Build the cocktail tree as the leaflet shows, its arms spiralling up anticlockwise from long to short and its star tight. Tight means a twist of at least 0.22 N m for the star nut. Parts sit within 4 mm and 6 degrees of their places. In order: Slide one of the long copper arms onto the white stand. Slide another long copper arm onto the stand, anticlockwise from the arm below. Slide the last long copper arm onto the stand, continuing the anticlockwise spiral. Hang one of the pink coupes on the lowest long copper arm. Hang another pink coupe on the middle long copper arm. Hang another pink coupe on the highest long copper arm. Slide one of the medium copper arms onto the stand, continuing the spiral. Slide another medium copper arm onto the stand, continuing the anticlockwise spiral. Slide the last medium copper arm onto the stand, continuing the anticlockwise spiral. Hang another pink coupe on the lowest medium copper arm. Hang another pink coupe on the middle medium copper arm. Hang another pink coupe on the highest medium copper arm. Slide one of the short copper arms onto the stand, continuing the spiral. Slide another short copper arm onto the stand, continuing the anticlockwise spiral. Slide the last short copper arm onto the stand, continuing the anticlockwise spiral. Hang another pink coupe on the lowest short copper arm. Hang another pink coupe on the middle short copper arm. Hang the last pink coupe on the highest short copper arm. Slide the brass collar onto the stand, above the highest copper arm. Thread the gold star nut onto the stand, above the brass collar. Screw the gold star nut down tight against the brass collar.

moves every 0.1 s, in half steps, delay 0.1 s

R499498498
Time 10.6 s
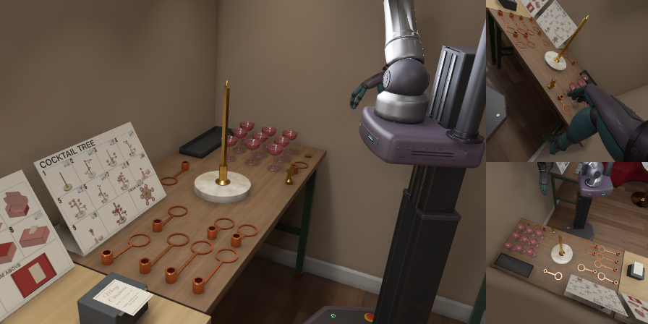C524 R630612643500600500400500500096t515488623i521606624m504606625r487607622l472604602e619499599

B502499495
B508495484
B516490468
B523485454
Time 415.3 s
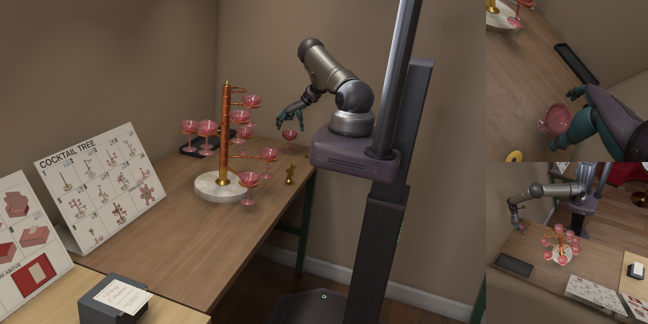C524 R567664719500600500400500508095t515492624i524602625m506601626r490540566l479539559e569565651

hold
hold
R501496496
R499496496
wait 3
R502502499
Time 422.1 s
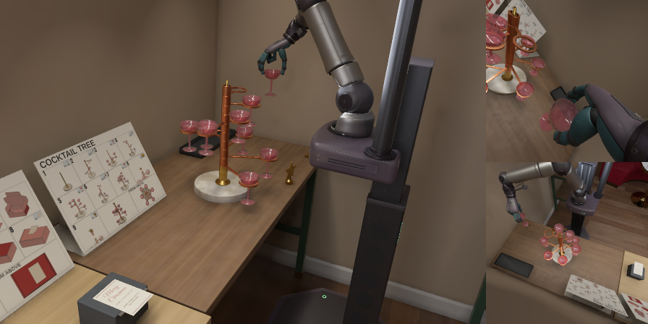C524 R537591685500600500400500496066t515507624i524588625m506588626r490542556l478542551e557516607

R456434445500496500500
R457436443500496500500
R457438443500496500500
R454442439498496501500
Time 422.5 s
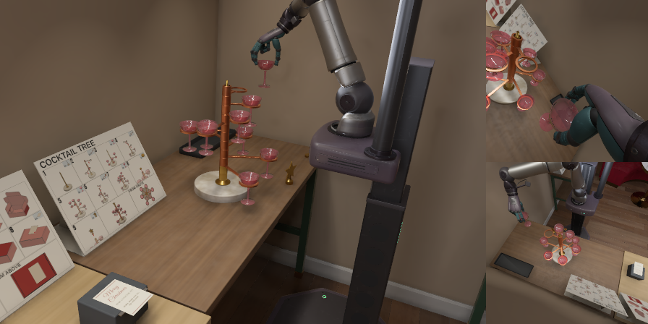C524 R528579675500600500400500494066t515507624i524588625m506588626r490542556l478542551e561510595

R454448437498496501500e516478446
R456454431500494502500
R456458429500494500500
R457464425
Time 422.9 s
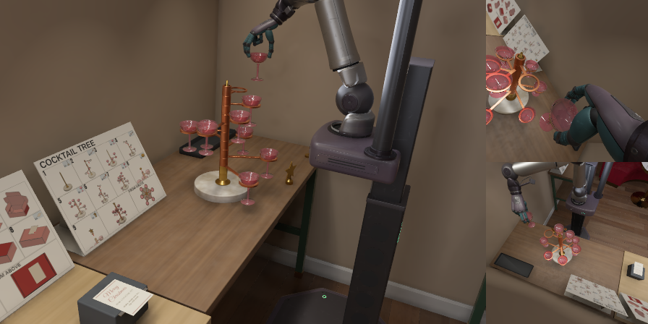C524 R520571664500600499400500491066t515507624i524588625m506588626r490542556l478542551e564506585

R458472421500496500500
R459482419500496500500
R461490418500494500500
R462498424
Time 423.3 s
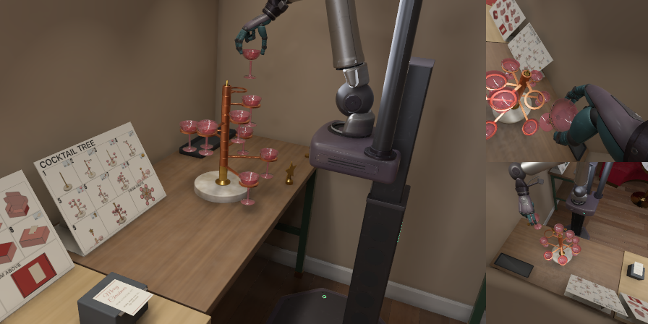C524 R513568652500600500401500489066t515507624i524588625m506588626r490542556l478542551e570503579

R465506429
R468514438
R474518450
R479518460500498502500
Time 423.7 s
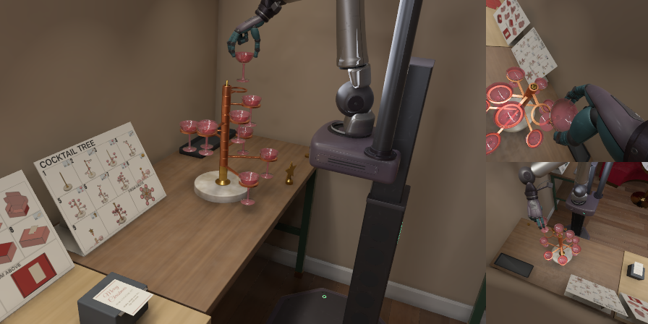C524 R506570639500600500401500487066t515507624i524588625m506588626r490542556l478542551e577501573

R483516469
R489512477
R494508484500500500500
R499504489
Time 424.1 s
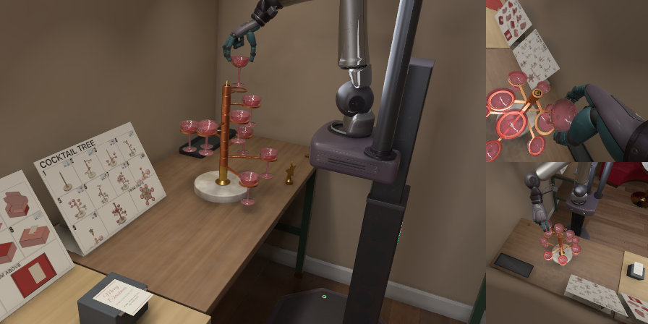C524 R504572635500600499401500486066t515507624i524588625m506588626r490542556l478542551e579500572

hold
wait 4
R504500501
hold
hold
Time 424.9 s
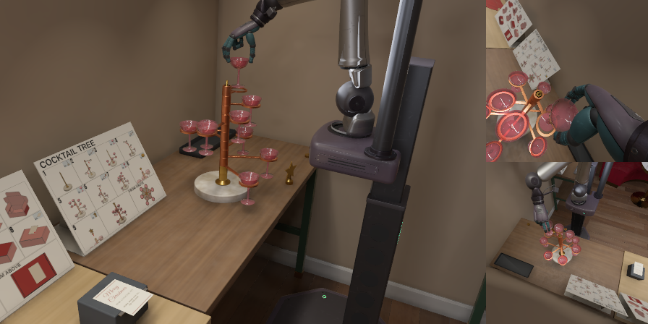C524 R503573634500600499401500487066t515507624i524588625m506588626r490542556l478542551e579500572

hold
R503498503
R503498505e488502497
R502498507
R502500507
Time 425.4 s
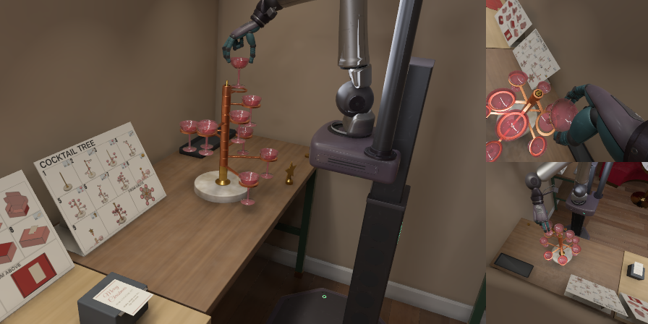C524 R504573635500600499401500487066t515507624i524588625m506588626r490542556l478542551e579500572

R502504507
R503506505
R502510500
R502512499
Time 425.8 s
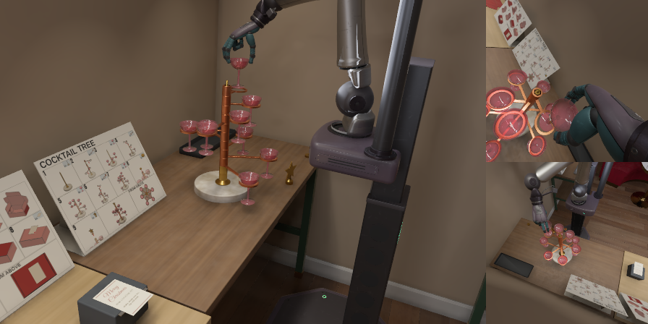C524 R503574636500600499401500487066t515507624i524588625m506588626r490542556l478542551e577501572

R502512499
R502512499
R502512499
R504514499
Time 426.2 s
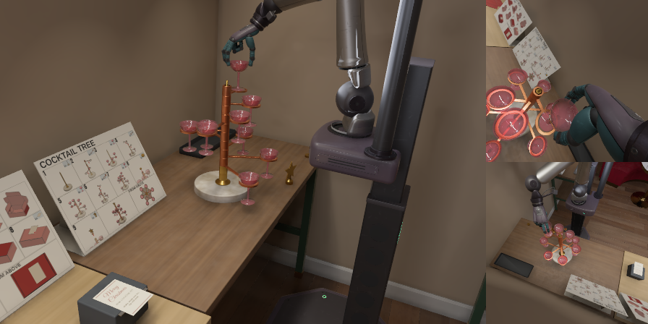C524 R503576636500600499401500486066t515507624i524588625m506588626r490542556l478542551e576501572

R504514499
R502516499
R502518500
R502520500
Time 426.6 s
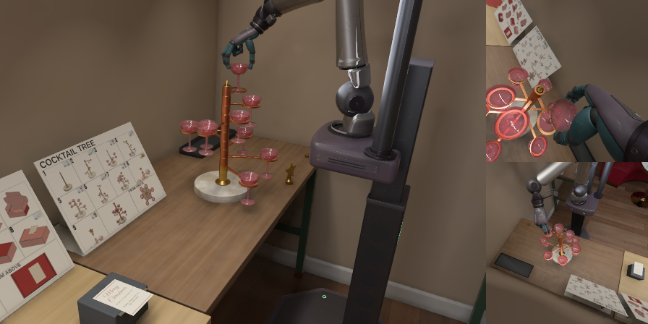C524 R503579636500600499401500487066t515507624i524588625m506588626r490542556l478542551e575501572

R502514500
hold
hold
hold
